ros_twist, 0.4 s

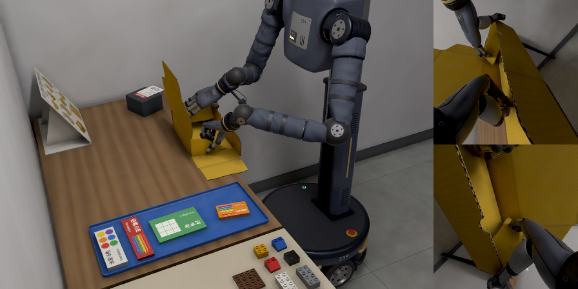R 471 -152 858, 10 -59 -80, 99 16 1, 96, tips 18 -23 117, 21 116 118, 4 117 119, -12 117 116, -28 114 95. L 536 61 825, 51 -3 -86, -10 99 -9, 0, tips 8 -31 121, 19 -39 121, 6 -45 62, -11 -43 56, -22 -42 51. Base. Camera 1061 1441 1733, -32 -79 -52, -91 40 -5

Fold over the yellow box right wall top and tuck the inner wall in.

right_twist: {linear: {x: -0.016, y: -0.044, z: 0.001}, angular: {x: -0.05, y: -0.01, z: 0.70}}
right_gripper: {position: 0.096}
right_thumb: {thumb_x: -0.006, thumb_y: -0.001, thumb_z: -0.001}
right_index: {index_x: 0.000, index_y: 0.000, index_z: 0.000}
right_middle: {middle_x: 0.001, middle_y: -0.003, middle_z: 0.000}
right_ring: {ring_x: 0.000, ring_y: 0.000, ring_z: 0.000}
right_little: {little_x: 0.000, little_y: 0.000, little_z: 0.000}
left_twist: {linear: {x: 0.000, y: 0.000, z: 0.000}, angular: {x: 0.00, y: 0.00, z: 0.00}}
left_gripper: {position: 0.000}
left_thumb: {thumb_x: 0.000, thumb_y: 0.000, thumb_z: 0.000}
left_index: {index_x: 0.000, index_y: 0.000, index_z: 0.000}
left_middle: {middle_x: 0.000, middle_y: 0.000, middle_z: 0.000}
left_ring: {ring_x: 0.000, ring_y: 0.000, ring_z: 0.000}
left_little: {little_x: 0.000, little_y: 0.000, little_z: 0.000}
cmd_vel: {linear: {x: 0.000, y: 0.000}, angular: {z: 0.000}}
